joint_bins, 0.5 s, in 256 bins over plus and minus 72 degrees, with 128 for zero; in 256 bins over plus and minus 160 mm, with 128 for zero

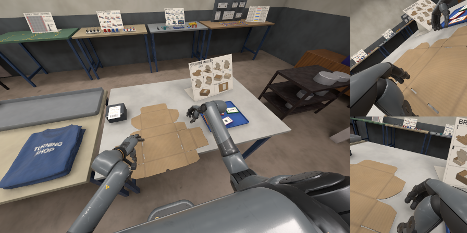R joints 10 14 2 98 33 -70 14, 593 -246 861, -3 44 -90, 100 -4 -6, 42, tips 17 18 124, 26 78 125, 6 74 125, -15 73 121. L joints -11 31 -35 127 3 -53 25, 452 105 862, 15 -13 -98, -91 36 -19, 96, tips 17 11 123, 29 -103 124, 6 -105 125, -18 -105 121. Torso joints 707. Base. Head -14 49. Camera 125 -20 1459, 64 -16 -75, -25 -97 0

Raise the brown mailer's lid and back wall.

158 129 151 71 179 145 105 42 128 135 128 127 116 128 128 122 128 128 122 128 121 130 108 128 120 164 110 255 128 128 128 128 128 128 128 128 128 128 128 128 128 128 128 128 128 128
